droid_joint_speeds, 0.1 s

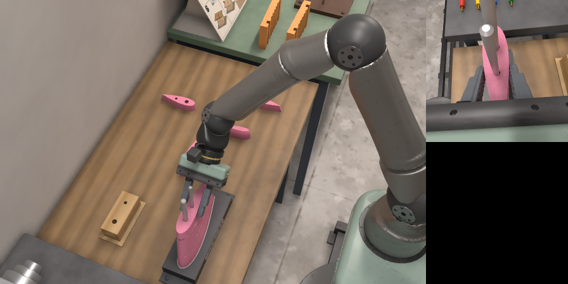R joints 18 29 20 117 51 48 51, 493 152 949, 1 71 -71, 100 -1 0, 34. Torso joints 508. Base. Camera 221 639 1985, 24 -53 -81, -92 -38 -2

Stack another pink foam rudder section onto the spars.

[-0.01, 0.06, 0.01, 0.01, 0.02, -0.06, -0.05, 1.00, 0.000, 0.000, 0.000, 0.00]
